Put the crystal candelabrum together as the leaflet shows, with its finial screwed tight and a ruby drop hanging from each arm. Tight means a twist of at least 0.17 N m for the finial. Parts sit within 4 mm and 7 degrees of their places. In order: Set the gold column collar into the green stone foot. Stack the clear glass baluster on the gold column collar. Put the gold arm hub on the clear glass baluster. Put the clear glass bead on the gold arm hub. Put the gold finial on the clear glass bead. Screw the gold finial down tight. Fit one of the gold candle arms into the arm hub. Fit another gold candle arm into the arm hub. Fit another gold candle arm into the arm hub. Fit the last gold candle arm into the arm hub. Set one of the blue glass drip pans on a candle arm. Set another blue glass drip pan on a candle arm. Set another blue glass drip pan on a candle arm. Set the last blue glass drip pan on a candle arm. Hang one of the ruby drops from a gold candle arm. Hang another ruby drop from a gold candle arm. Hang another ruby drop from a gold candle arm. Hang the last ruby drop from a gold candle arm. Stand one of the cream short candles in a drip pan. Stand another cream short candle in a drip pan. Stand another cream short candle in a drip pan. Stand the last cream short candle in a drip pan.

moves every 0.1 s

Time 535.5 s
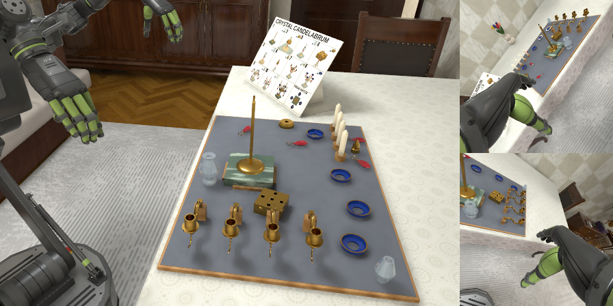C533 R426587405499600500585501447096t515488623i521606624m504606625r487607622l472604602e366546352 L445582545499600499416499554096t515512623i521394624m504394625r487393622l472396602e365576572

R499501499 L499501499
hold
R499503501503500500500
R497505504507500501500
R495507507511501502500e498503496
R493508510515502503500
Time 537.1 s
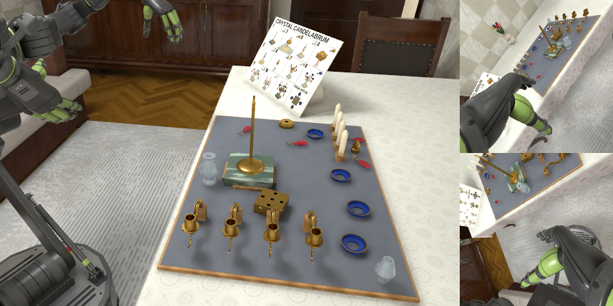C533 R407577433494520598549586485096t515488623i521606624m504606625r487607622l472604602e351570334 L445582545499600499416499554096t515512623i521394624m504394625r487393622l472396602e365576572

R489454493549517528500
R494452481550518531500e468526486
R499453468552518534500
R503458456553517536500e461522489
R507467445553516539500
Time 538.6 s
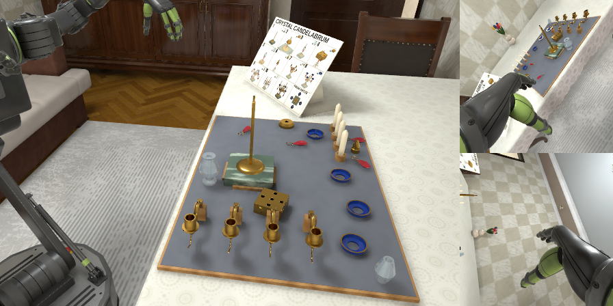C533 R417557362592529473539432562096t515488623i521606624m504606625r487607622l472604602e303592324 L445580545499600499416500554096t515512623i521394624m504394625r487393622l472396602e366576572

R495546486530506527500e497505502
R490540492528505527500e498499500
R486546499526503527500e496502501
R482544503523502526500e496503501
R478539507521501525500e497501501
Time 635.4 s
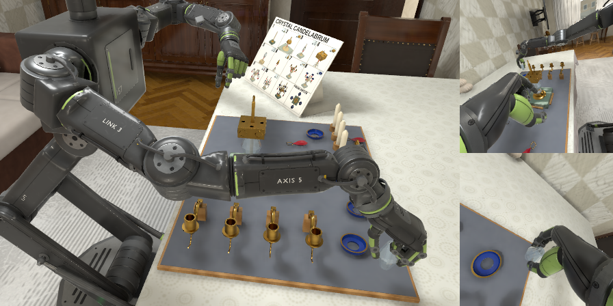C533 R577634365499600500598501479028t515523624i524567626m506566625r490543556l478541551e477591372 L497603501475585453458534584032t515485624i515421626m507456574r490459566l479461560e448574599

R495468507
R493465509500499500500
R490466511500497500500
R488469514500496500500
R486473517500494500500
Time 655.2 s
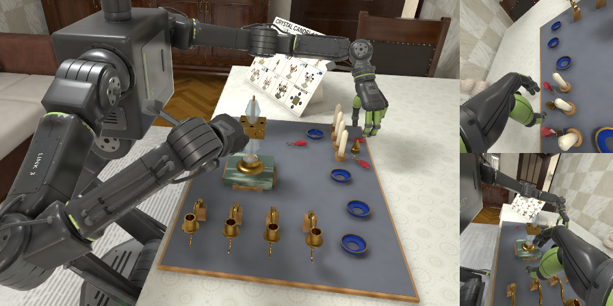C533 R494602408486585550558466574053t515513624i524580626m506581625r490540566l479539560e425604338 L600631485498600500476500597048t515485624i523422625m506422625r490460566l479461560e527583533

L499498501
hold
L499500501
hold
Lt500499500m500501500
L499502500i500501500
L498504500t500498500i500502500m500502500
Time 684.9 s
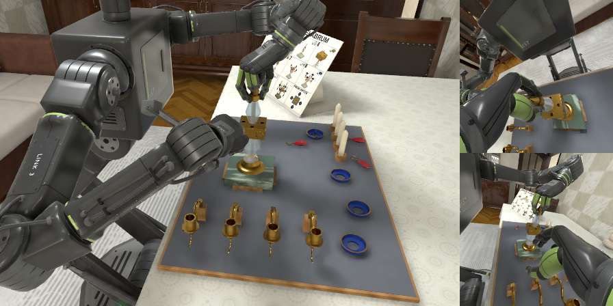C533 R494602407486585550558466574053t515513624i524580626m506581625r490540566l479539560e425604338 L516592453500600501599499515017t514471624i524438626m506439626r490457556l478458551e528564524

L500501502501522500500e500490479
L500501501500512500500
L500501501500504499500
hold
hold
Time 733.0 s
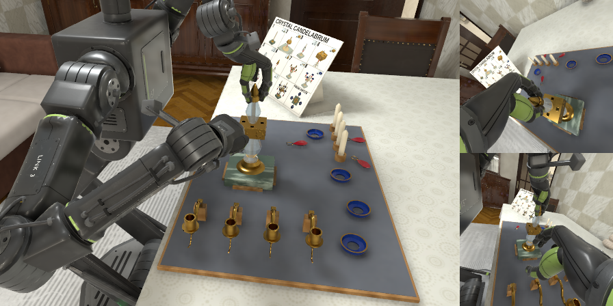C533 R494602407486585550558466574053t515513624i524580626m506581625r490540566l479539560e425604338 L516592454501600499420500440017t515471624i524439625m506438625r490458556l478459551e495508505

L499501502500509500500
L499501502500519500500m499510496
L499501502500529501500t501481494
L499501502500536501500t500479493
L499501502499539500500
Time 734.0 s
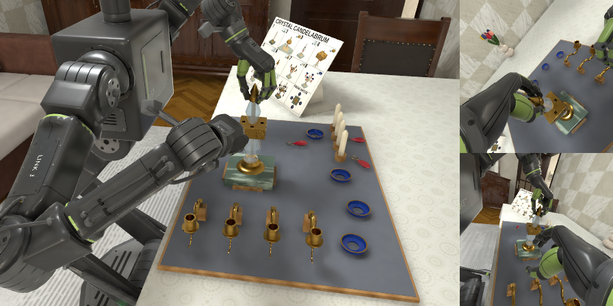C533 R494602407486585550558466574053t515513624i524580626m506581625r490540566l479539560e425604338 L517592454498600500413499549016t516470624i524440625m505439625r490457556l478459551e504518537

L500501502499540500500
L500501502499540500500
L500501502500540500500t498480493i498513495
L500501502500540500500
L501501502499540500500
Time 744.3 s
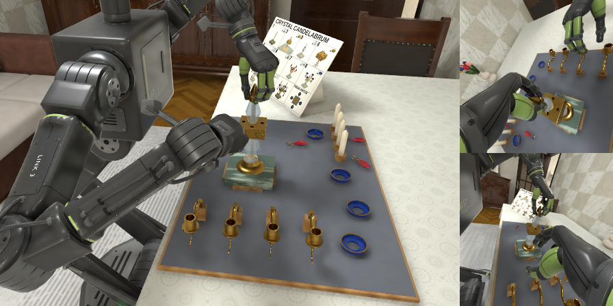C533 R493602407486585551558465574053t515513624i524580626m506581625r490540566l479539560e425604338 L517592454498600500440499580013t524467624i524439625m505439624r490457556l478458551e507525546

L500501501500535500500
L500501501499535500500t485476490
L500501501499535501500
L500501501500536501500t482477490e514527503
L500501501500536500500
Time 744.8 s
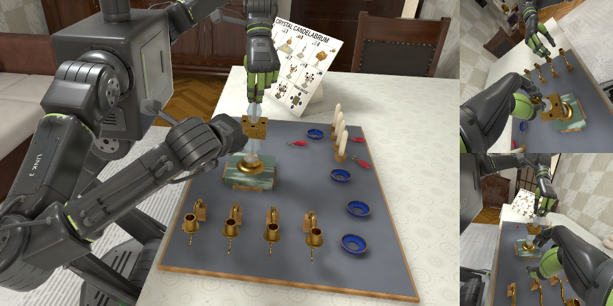C533 R493602407486585550558465574053t515513624i524580626m506581625r490540566l479539560e425604338 L516592454499600501500499600009t521464623i523445623m506436625r490457555l478458551e513541553

L503502502500535500500t485479490i499507497m500515493
L504502501500535501500t502480491i500504499m499515494
L503503501500535501500t504486494e514518481
L502503500500535500500i499506498
L502502500501534500500i498507498m499509497
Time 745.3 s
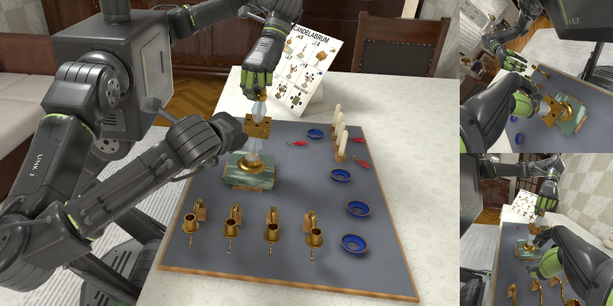C533 R493600407486585550558465574053t515513624i524580626m506581625r490540566l479539560e426604337 L516591454500600501560499580000t516451619i523446623m506445622r490457555l478458551e521553546

L501505500501534500500t502489495i498509497m500510497
L501507500500535501500t502488495e511507469
L502503500501535501500i498511496m500508497
L501507499501534501500t501487494m499509496
L501508498501534500500t501486494i497512496
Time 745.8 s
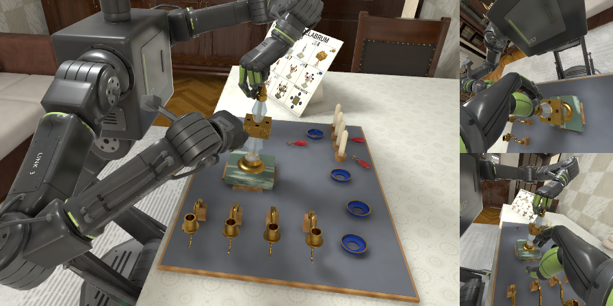C533 R493600408486585550558466574053t515513624i524580626m506581625r490540566l479539560e426603337 L516591454500600501596500529000t517450619i524445624m507449623r490457555l478458551e526557531

L500508498501533500500e504501466
L500508497501527500500t501486493i497513495m499509495
L501508497501519500500i497515494m499510495
Lt501486492
L501509498501503501500
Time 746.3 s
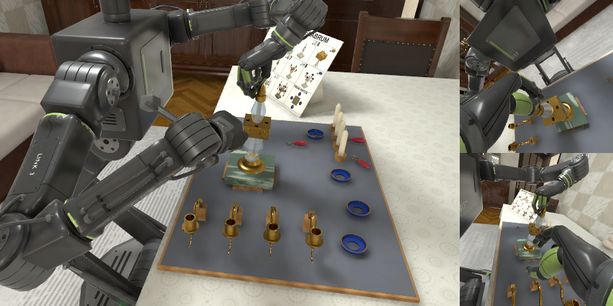C533 R493600408486585550558466574053t515513624i524580626m506581625r490540566l479539560e426603337 L516590454501600500600499495000t519449620i526446625m508450623r490457555l478458551e527558521

hold
Lt500485492
Lt499488494i495513495m497508496
Lt498492496i495511496m497506497
Lt498494498i495510497m498505498
L500508498t499497499i496509497m500504499
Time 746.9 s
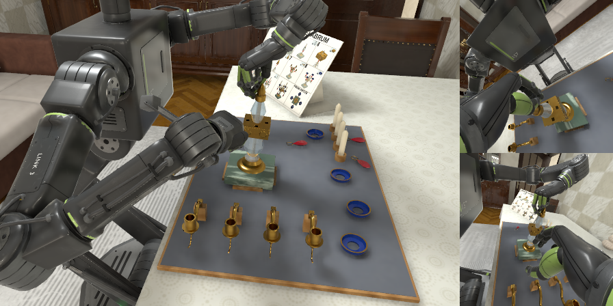C533 R493600408486585550558466574053t515513624i524580626m506581625r490540566l479539560e426603337 L516590454501600500600499494000t517449620i525445626m506451623r490457555l478458551e527558520

L499508499t499497499i497509497m500503499
L499508499
L499508499t499497499
L498508500
Lt499498499
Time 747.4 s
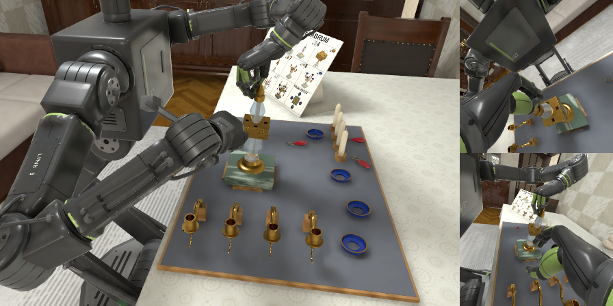C533 R493600408486585550558466574053t515513624i524580626m506581625r490540566l479539560e426603337 L515590455501600500600499494000t517450621i525444626m506451624r490457555l478458551e527558521

L499507499m500503499
L499506499501500500500
L498506500
hold
L498506499
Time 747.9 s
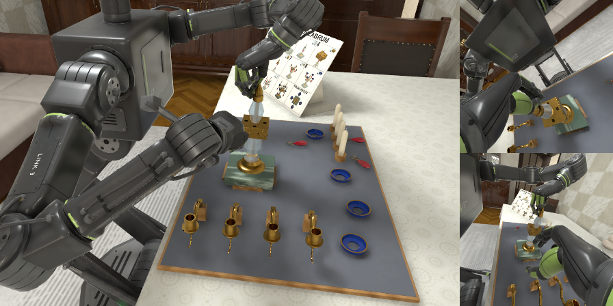C533 R493600408486585550558466574053t515513624i524580626m506581625r490540566l479539560e426603337 L514590455501600501600499494000t517450621i525445626m506451624r490457555l478458551e527558522

L498506499
L498506499
L499506500
L498506500
L498505500
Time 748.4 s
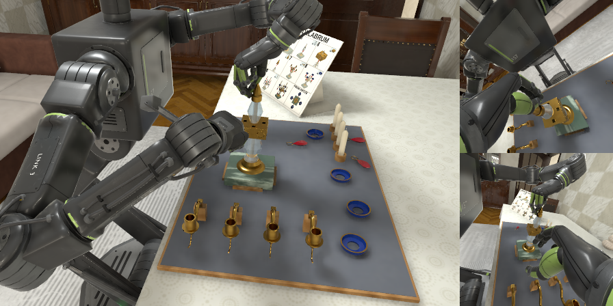C533 R493600408486585550558466574053t515513624i524580626m506581625r490540566l479539560e426603337 L513590456501600501600499494000t517450621i525445626m506451624r490457555l478458551e527558522

L498505500
L498506500
L499506501
L499506501t498502501i498507498m500501500r500500501l500500501
L499506501r500501502l501501502
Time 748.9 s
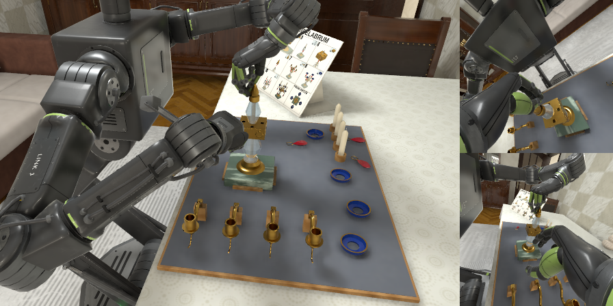C533 R493600407486585550558466574053t515513624i524580626m506581625r490540566l479539560e426603337 L512590456501600501600499494000t517451622i524445626m506451624r490457556l478458551e527558523

L498506501r500501503l501501502
L498503501t499500500i498508498l501501502
L498502501t499499499m500502499e499493499
Lt499497499i498508498m500502499l500499500
Li498508497r500499499l500499499
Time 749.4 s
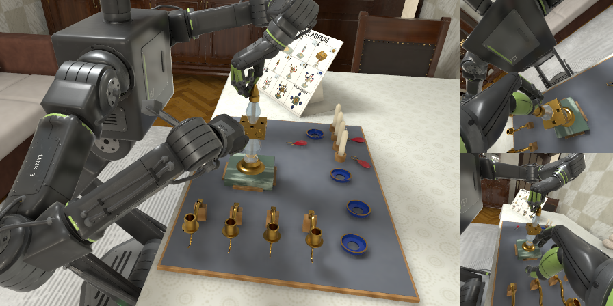C533 R494602407486585550558466574053t515513624i524580626m506581625r490540566l479539560e425604338 L512590456501600501600499494000t517452622i524446627m506452624r490458559l479459553e527557524

Lt499496499m500502499
Lt500494498i498509497m500503499r499499498l500500499
L499502501l500500499
hold
L499501501t499493497r500500499
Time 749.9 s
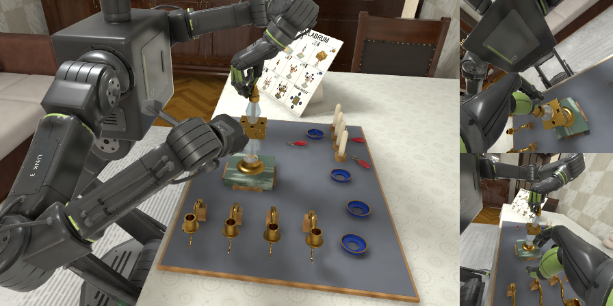C533 R494602407486585550558466574053t515513624i524580626m506581625r490540566l479539560e425604338 L512591456501600501600499494000t517453623i525447627m506453624r489457557l478459552e527557524

L499499501t499496498i497508497l500499499
L499496501t499499500i498506498m500501500
L499492501r500500501l501501501
L499489501t499501500i498504498m500498500r500501503l501501502
L499486502t498501500r500501505l501502504
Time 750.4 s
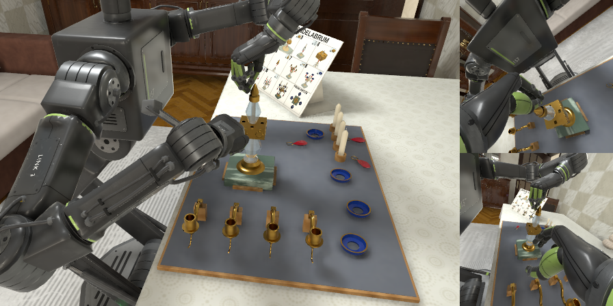C533 R494602407486585550558466574053t515513624i524580626m506581625r490540566l479539560e425604338 L512587456501600501600499494000t517453623i525447626m506453624r490458558l478459553e527556523

L499485502t499499500i498505498m500499500r500501505l501501504
L499486501500499500500t499494498i498508497m500502499r500500501l500500501
L501487500500497500500t499495498i498507498m500501499
L505490498500493500500t499503500i499501499m500495500r500501500l500500501
L508495496500489500500t498509501i499498499m500492501r500500502e497490500
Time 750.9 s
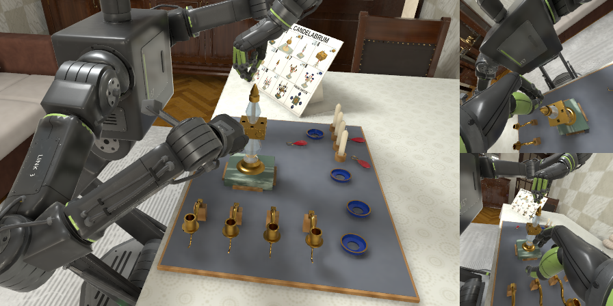C533 R494602407486585550558466574053t515513624i524580626m506581625r490540566l479539560e425604338 L513579455500600501600499502000t517453622i525445626m506451624r490459561l478460556e526552522

L509499495500487500500t498525502i499484499m501481501r500499503
L508503496500485500500t498529502i501483500m500477502r500499503l500500502
L505508498500485500500i499483500m500482501r500500502
L502512500500485500500l500500502
L500514501499486499500m500496500r500501501
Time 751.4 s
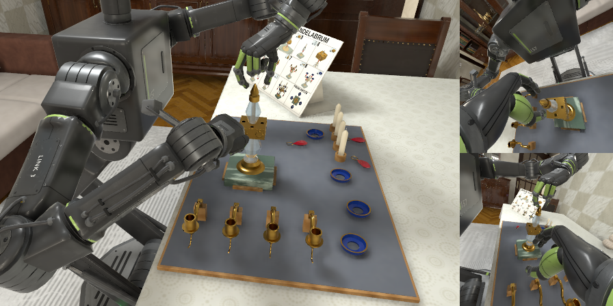C533 R494602407486585550558466574053t515513624i524580626m506581625r490540566l479539560e426604338 L517583453500600502596500529041t515481624i523425626m506426626r490458564l478460558e526553526

L499516501499487499500e498500514
L499517501500488500500r500501501l500501501
L499516502500488500500r500501501l501501501
L499515502499489500500
L499513501499491500500
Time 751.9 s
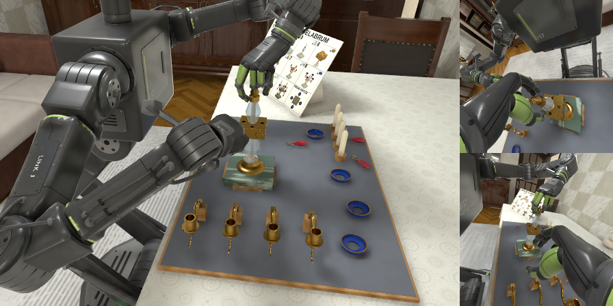C533 R494602407486585551558466574053t515513624i524580626m506581625r490540566l479539560e426604338 L517591454500600502587499549043t515482624i523425626m506425625r490460566l479461560e525556534

L499509501500494500500
L499505501500497500500
hold
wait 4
L499501502
hold
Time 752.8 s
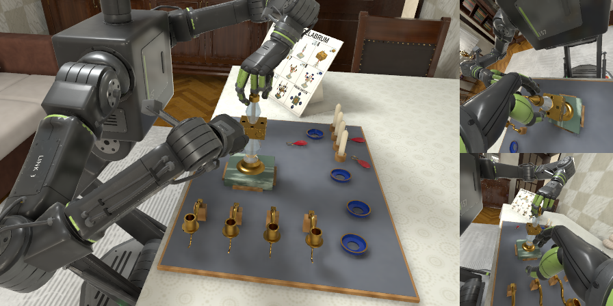C533 R494602407486585550558466574053t515513624i524580626m506581625r490540566l479539560e426604338 L517593454500600502585499552043t515482624i523425626m506425625r490460566l479461560e525557536

hold
L499500501500491500500
L499500501500480500500e494489516
L499500502500470500500
L499501502500462499500
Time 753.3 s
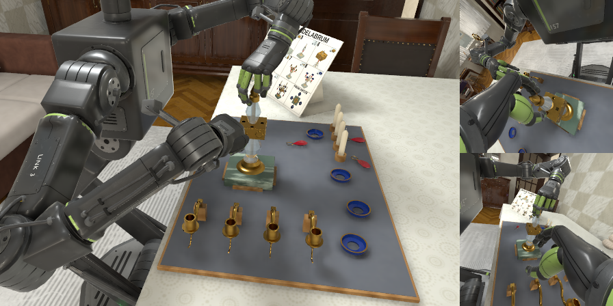C533 R494602407486585550558466574053t515513624i524580626m506581625r490540566l479539560e425604338 L517592454499600502568499573043t515482624i523425626m506424625r490460566l479461560e523554542

L499501502500458500500e482479529
L499501501499457500500
L499501500499457500500
L498500500500458500500e478461510
L499500501500459500500e475453501
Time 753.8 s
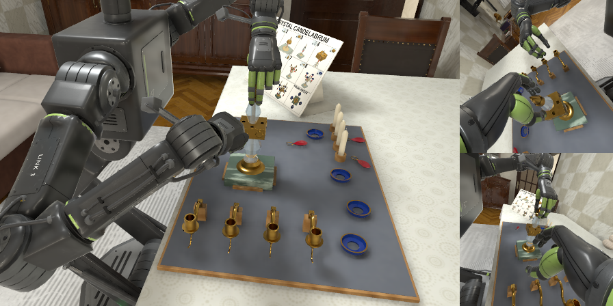C533 R494600407486585550558466574053t515513624i524580626m506581625r490540566l479539560e426603337 L517591454499600501496499600043t515482624i523425626m506424625r490460566l479461560e513540553

L499508501500460500500
L499508501499461500500e477457484
L499508501500461500500
L499507501500465500500
L500507501499472500500
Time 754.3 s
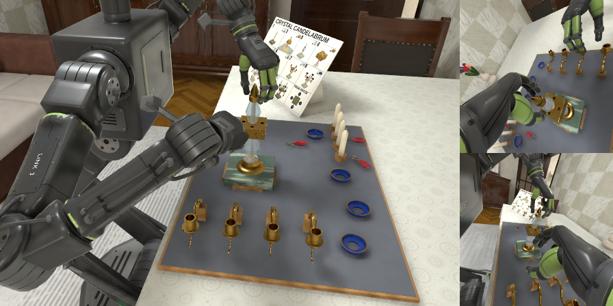C533 R493600407486585550558466574053t515513624i524580626m506581625r490540566l479539560e426603337 L517591454499600500432499574043t515482624i523425626m506424625r490460566l479461560e502519545

L500507501499482500500
hold
hold
hold
Lt500499500i500502500m500502500
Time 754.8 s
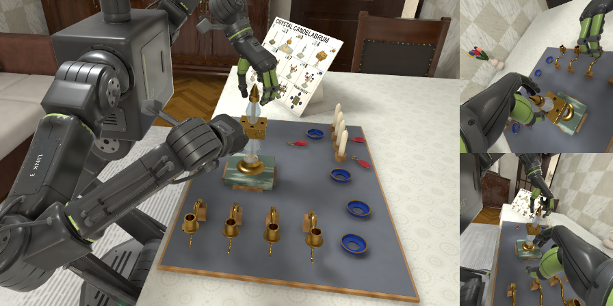C533 R493602408486585550558466574053t515513624i524580626m506581625r490540566l479539560e425604338 L517592455499600499422500562043t515482624i523425626m506424625r490460566l479461560e501516541

Lt500495500i500506500m500505500
Lm500505500
Lt500496500i500506500m500505500
Lt500496500i500506500m500505500
Lt500496500i500506500m500505500
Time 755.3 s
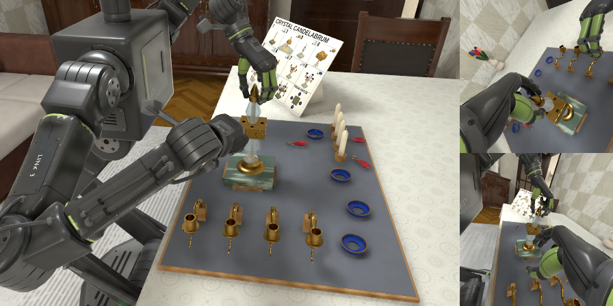C533 R493602407486585550558466574053t515513624i524580626m506581625r490540566l479539560e425604338 L517592454499600499422500562029t515477624i523433626m506432626r490460566l479461560e501516541

Lt500496500i500506500m500506500
Lt500496500i500506500m500506500
Lt500496500i500501500m500506500
Lt500501500m500506500
Lt501492498i499508498m500504498l500500499
Lt502479493i498514495m499509494r500500497l500500498
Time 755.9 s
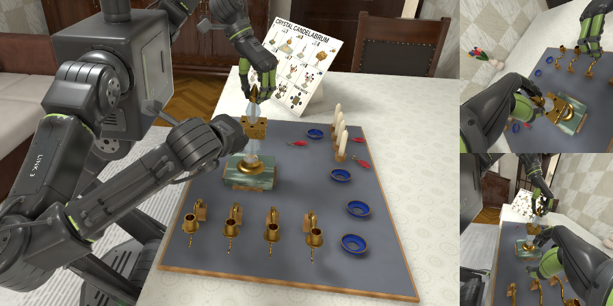C533 R494602407486585550558466574053t515513624i524580626m506581625r490540566l479539560e425604338 L517592454499600499422500562019t515472624i524438626m506439626r490460566l479461559e501516541

Lt503468487i497519493m499515492l500500497
Lt504465485i497520492m499516492r500500497
Lt505470488i497518493m500514493r500500497l501500497
Lt504477492i498515495m500511495r500500497
Lr500500497l501499498
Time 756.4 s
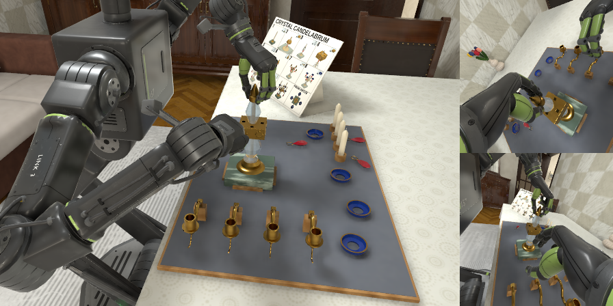C533 R494602407486585550558466574053t515513624i524580626m506581625r490540566l479539560e425604338 L517592454499600499422500562016t514471624i524439626m507440625r490460561l479461555e501516541

Lt505473490i497517494m499513494r500499497l500500498
Lt504476492i497515495m499511495l500500498
Lt505472489i497517493m499513494r500499497l500500498
Ll500499498
Lt505474491i497516494m499512495r500499498
Lt505471488i496517493m498513493l500499499
Lt505468486i496519492m498515492r499498499
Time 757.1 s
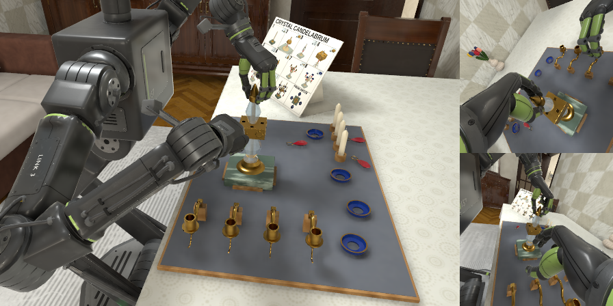C533 R494602407486585550558466574053t515513624i524580626m506581625r490540566l479539560e425604338 L517592454499600499422500562016t514470624i524439626m506440625r490458556l479459551e501516541

Lt506466485i496520492m499516492l500499500
Lt506469487i496519492m500514493
Lt506468487l500499500
Lt506467485i496521491m499515492
hold
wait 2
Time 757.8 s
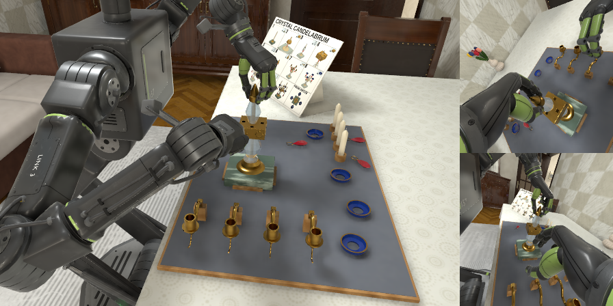C533 R494602407486585550558466574053t515513624i524580626m506581625r490540566l479539560e425604338 L517592455499600499422500562015t514470623i523438626m504441624r490457556l478458551e501516541

hold
Lm501513493
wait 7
L499501501501506500500
L499501500501512500500
L499501500500509500500
Li497522491m501512495
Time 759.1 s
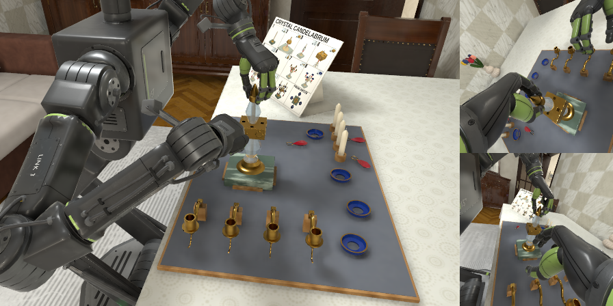C533 R494602408486585550558466574053t515513624i524580626m506581625r490540566l479539560e425604338 L517592455499600500429499570015t516470624i523438626m504442624r490457556l478458551e502518544

hold
hold
hold
hold
hold
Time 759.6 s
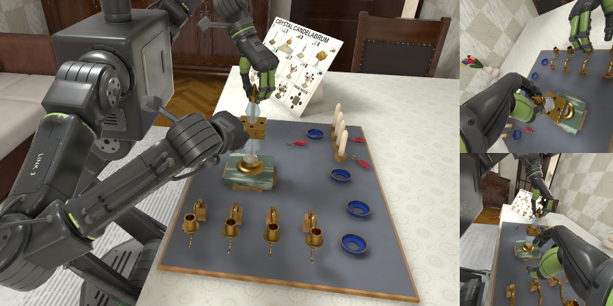C533 R494600407486585550558466574053t515513624i524580626m506581625r490540566l479539560e426603337 L517592455498600500429499571015t516470623i523438626m506442625r490457556l478458551e502518544

L499502500
Lt503467485
hold
hold
hold
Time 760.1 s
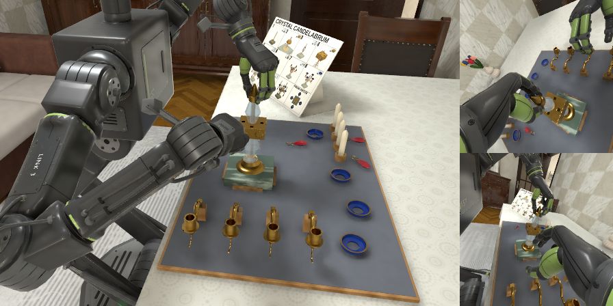C533 R494602408486585550558466574053t515513624i524580626m506581625r490540566l479539560e425604338 L517592455499600500429499571015t515470623i523438626m506442625r490457556l478458551e502518544

hold
hold
hold
hold
hold
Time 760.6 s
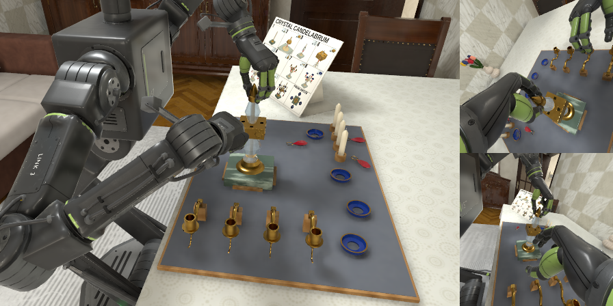C533 R494600407486585550558466574053t515513624i524580626m506581625r490540566l479539560e426603337 L517592455498600500429499571015t514470623i523438626m506442625r490457556l478458551e502518544

hold
hold
L498502500500507500500e498502506
L499504500499513500500t505468487i497523490
L499503500499510500500
